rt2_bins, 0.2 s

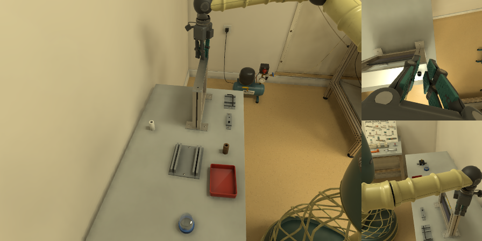R 813 -454 259, 0 0 -100, -26 -96 0, 19. Base. Camera 530 510 799, 28 -65 -71, -93 -36 -3

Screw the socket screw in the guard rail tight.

0 128 128 128 128 128 129 255 128 128 128
